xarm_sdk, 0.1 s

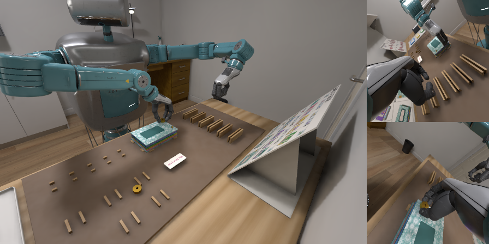R 429 47 860, 0 -1 -100, 10 99 -1, 16, tips 15 30 124, 24 61 125, 6 61 125. L 571 257 942, 0 0 -100, -1 100 0, 2, tips 18 -35 106, 18 -59 108, 6 -44 74. Base. Camera 932 -350 1230, -59 62 -52, 71 70 4
right.set_servo_cartesian([428.6, 46.7, 860.3, -179.6, 0.0, 174.0])
right.set_gripper_position(142)
right.move_thumb(15.1, 30.0, 123.9)
right.move_index(23.8, 60.7, 124.6)
right.move_middle(6.0, 61.4, 124.8)
left.set_servo_cartesian([571.5, 257.2, 942.4, 179.9, 0.2, -179.5])
left.set_gripper_position(16)
left.move_thumb(17.7, -34.7, 105.9)
left.move_index(18.3, -59.5, 107.7)
left.move_middle(6.4, -43.6, 74.1)
base.move(0.0, 0.0, 0.0)

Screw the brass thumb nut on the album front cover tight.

right.set_servo_cartesian([429.1, 47.0, 859.8, -179.7, 0.0, 160.8])
right.set_gripper_position(12)
right.move_thumb(16.5, 46.0, 118.9)
right.move_index(22.8, 54.2, 122.6)
right.move_middle(6.0, 53.9, 121.8)
left.set_servo_cartesian([572.0, 257.3, 941.8, 179.9, 0.2, -179.5])
left.move_thumb(17.6, -34.6, 105.9)
left.move_index(18.2, -59.7, 107.8)
left.move_middle(5.8, -43.6, 74.4)
